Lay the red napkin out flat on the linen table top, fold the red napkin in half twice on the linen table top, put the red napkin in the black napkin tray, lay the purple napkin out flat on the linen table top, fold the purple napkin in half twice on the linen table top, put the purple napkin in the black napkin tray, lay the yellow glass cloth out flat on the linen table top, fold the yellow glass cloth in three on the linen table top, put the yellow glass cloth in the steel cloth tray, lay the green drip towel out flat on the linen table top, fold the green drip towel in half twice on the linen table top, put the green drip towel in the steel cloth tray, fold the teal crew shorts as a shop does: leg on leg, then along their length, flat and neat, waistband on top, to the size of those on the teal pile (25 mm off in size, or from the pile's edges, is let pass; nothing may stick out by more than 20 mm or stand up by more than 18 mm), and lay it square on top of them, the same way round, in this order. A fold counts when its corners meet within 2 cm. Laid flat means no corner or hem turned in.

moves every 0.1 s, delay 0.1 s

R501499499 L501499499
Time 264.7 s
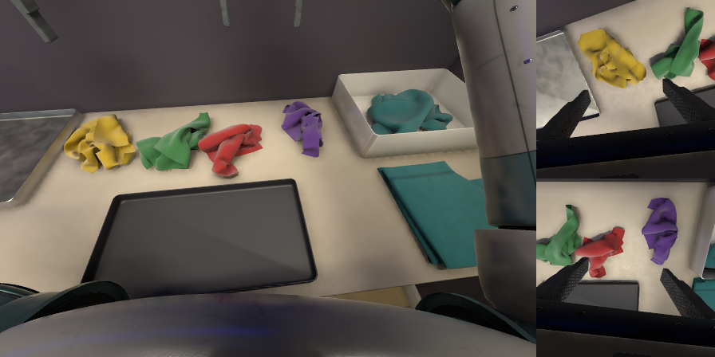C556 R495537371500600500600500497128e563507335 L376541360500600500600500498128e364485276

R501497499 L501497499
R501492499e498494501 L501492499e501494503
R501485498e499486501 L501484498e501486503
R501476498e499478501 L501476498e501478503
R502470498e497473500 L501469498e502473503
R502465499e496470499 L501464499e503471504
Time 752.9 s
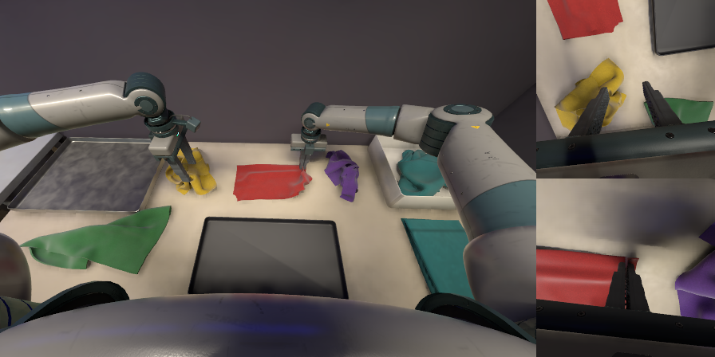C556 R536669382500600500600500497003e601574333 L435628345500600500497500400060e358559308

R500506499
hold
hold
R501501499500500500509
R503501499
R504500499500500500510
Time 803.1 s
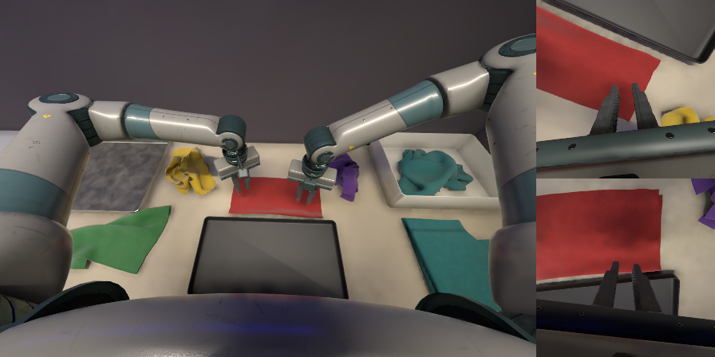C556 R530652332500600500596500473024e604543333 L476652343500600500411500455023e393569334

R500512492501489500500 L508510479499523500500
R501513492501489500496 L508514478499523500495
R501514491500489500500 L508516477500523500500
R500514491500489500500 L509517477500522500500
R500513492500491500500 L508515479500519500500
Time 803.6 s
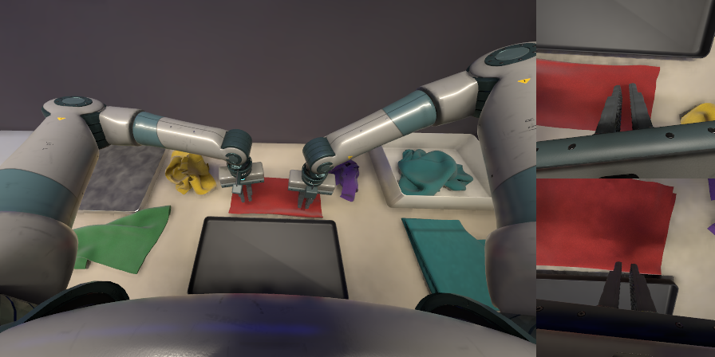C556 R530658329500600500599500489015e603547334 L479657334500600500401500486014e396571335

R500510493500493500500 L507512484500515500500
R501506495500495500500 L504507489
R500502497500497500503 L502503494500504500503
R500500499
R500499499500500500495 L500499499500500500497
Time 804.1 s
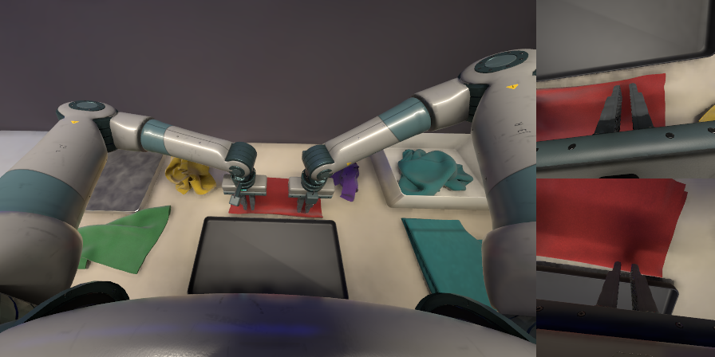C556 R530661327500600500600500497018e602550335 L481661329500600500400500503017e399574336

L500499499
hold
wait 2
R500502499 L500502499
R500505499 L500505499
R500509498 L500510498
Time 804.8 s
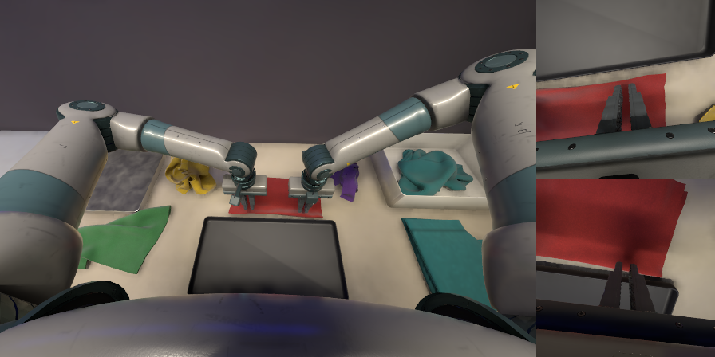C556 R530661327500600500600500497013e602550335 L482661329500600500400500503012e400575336

R500512498 L500513497
R500513497e495507502 L500513497
R500512497 L500512497
R500509496 L500509496
R499507495 L500507494
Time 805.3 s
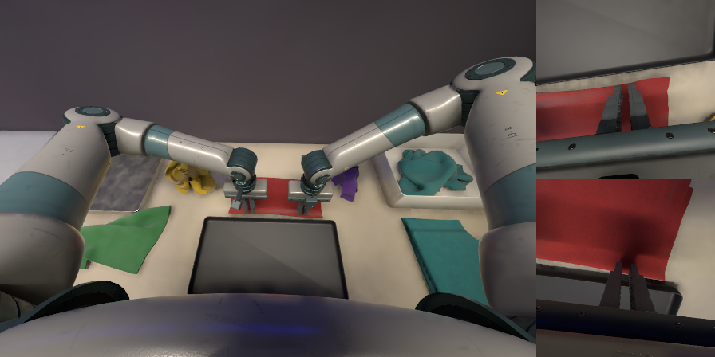C556 R530666327500600500600500497013e601553335 L482667329500600500400500503012e400578335

R499506494 L500505494
R500506494 L500505494
R500508494 L499506495
R500507495 L499506495
R500506496 L499505496
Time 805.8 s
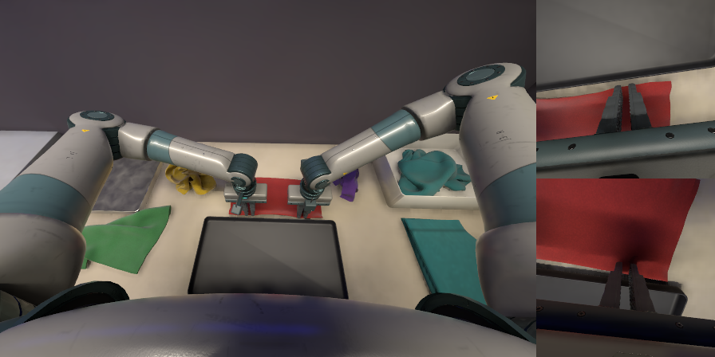C556 R530669325500600500600500497013e601556335 L482670327500600500400500503012e400580335

R500504497 L500504497
hold
hold
R500500499500500500513 L500501499500500500514
hold
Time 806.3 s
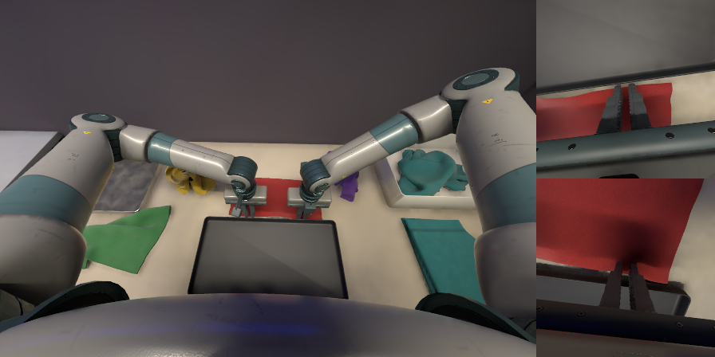C556 R530671324500600500600500497013e600558335 L481671326500600500400500503012e400581335

hold
R501500499
R501500499500500500515 L499501499500500500514
hold
R501500499500500500514 L499501499500500500515
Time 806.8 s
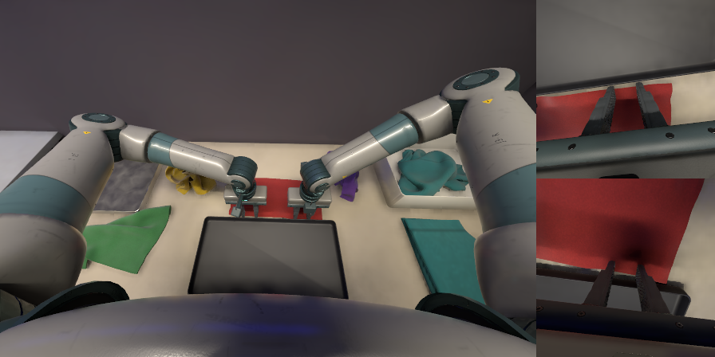C556 R530671324500600500600500497040e601558335 L481671326500600500400500503039e400581335

Re502503499
R501499498500500500514e504507497 L500501499500500500514
hold
R501499498500500500514 L500501499499500500515
R500500499 L499501499
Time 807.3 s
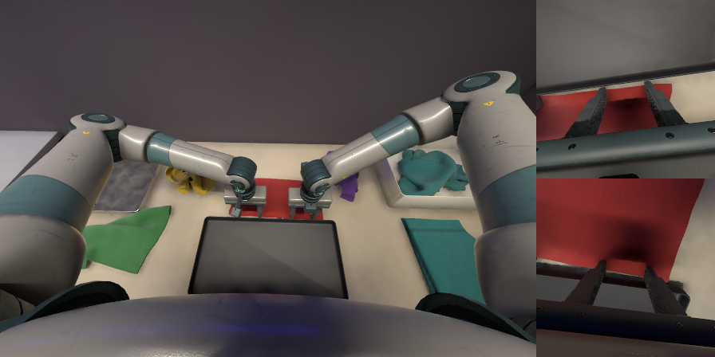C556 R530671324500600500600500497067e602559335 L481671326500600500400500503066e400582334

R500500499500500500514 L498501499500500500514
hold
R501500499500500500514 L498501499500500500515
hold
R501500499500500500514 L498501499499500500514
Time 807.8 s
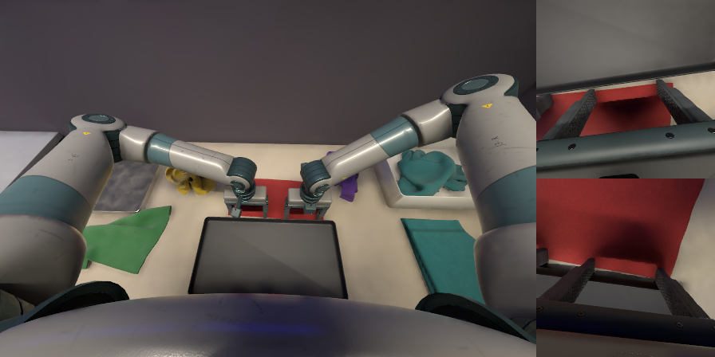C556 R530671324500600500600500497108e602560335 L481672326500600500400500503108e400582334

R501500499
hold
L498501499500500500500
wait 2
R501495499 L499497499
R501490500500500500497 L499491499500500500497
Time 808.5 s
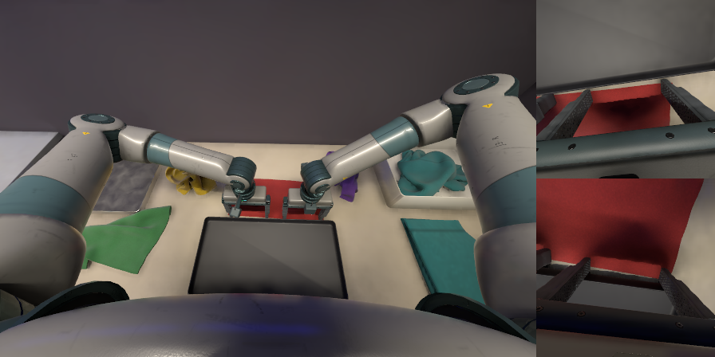C556 R531671324500600500600500497122e602560335 L481671326500600500400500503122e400582334

R500482501 L500484500
R500476502 L500476502500500500497
R500468505 L500468508
R501461509500500500495 L499462516
R501459515 L499459528
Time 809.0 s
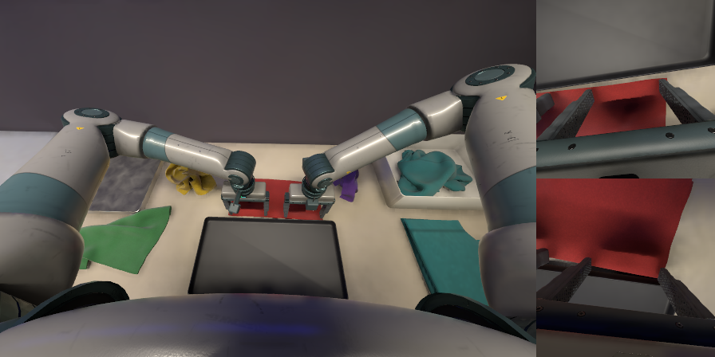C556 R531664324500600500600500497119e604554334 L481665327500600500400500503116e399577335

R501460520 L498458537500500500495
R501462523 L498460544
R501464524500500500496 L497463546
R501470520 L498470541
R501477516 L498477533
